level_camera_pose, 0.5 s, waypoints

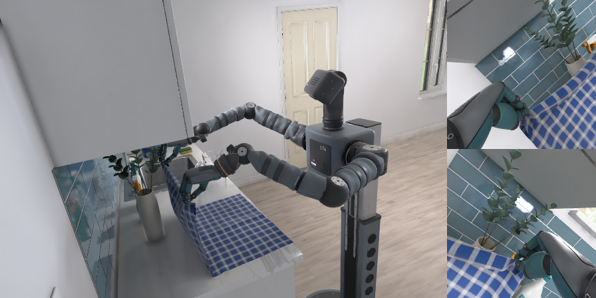R -307 386 1056, -53 82 -21, -77 -57 -29, 0, tips 15 41 124, 22 53 127, 2 49 125, -13 46 122, -28 49 109. L -157 391 718, -46 89 -4, 88 46 8, 0, tips 13 -46 121, 22 -47 124, 4 -49 127, -12 -47 122, -28 -49 109. Camera 673, -4 32 95, 99 13 0
R423596514447582479423443471000t500500500i500500500m500500500r500500500l500500500 L461598429454589496588546508000t500500500i500500500m500500500r500500500l500500500

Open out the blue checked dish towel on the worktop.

R424602514447582479423443471000t505534481i496476489m503491495r500501500 L461600430454589495588546508000t507474484i497519490m501512492r500501500
